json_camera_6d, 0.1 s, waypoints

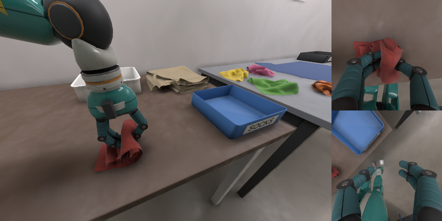R 355 -118 127, -1 82 58, 94 20 -27, 55, tips 0 -37 145, 12 35 147, -12 35 147. L -97 74 284, 6 81 58, 97 -18 15, 13, tips 0 15 144, 12 -15 145, -12 -15 145. Base. Head 8 35. Camera 257, 0 -82 -57
{"right": {"position": [0.355, -0.118, 0.127], "rotation": [0.332, -0.540, 0.773, 0.943, 0.197, -0.267], "gripper": 0.055, "thumb": [0.000, -0.037, 0.145], "index": [0.012, 0.035, 0.147], "middle": [-0.012, 0.035, 0.147]}, "left": {"position": [-0.097, 0.074, 0.284], "rotation": [-0.227, -0.555, 0.800, 0.972, -0.179, 0.151], "gripper": 0.013, "thumb": [0.000, 0.015, 0.144], "index": [0.012, -0.015, 0.145], "middle": [-0.012, -0.015, 0.145]}, "base": [0.000, 0.000, 0.000], "head": [0.139, 0.611]}

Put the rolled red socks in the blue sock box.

{"right": {"position": [0.355, -0.118, 0.128], "rotation": [0.332, -0.540, 0.773, 0.943, 0.196, -0.267], "gripper": 0.055, "thumb": [0.000, -0.037, 0.146], "index": [0.012, 0.034, 0.147], "middle": [-0.012, 0.035, 0.147]}, "left": {"position": [-0.100, 0.074, 0.281], "rotation": [-0.235, -0.555, 0.798, 0.951, -0.302, 0.070], "gripper": 0.000, "thumb": [0.000, 0.002, 0.139], "index": [0.012, -0.004, 0.141], "middle": [-0.012, -0.004, 0.141]}, "base": [0.000, 0.000, -0.001], "head": [0.134, 0.600]}
